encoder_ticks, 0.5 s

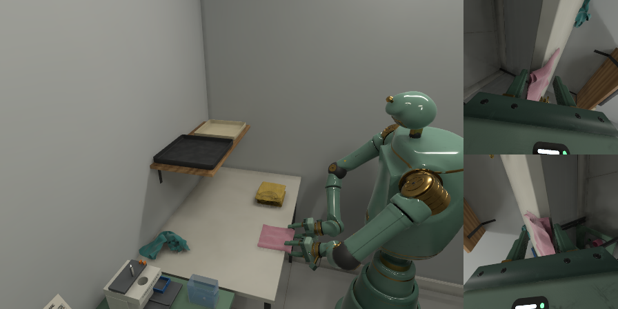R joints 54 8 -124 78 9 -100 70, 466 -52 9, 94 0 -34, -34 0 -94, 52. L joints 49 20 -114 83 -15 -82 60, 464 70 7, 92 -18 -34, 34 0 94, 52. Torso joints 392. Base. Camera 374 1133 1010, 29 -85 -43, -95 -31 -3
2665,2143,636,2930,2156,907,2846,52,2601,2280,750,2991,1875,1110,2731,52,392,0,0,2048

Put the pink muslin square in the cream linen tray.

2665,2139,633,2916,2151,921,2845,52,2602,2275,749,2976,1873,1121,2734,52,392,0,0,2048
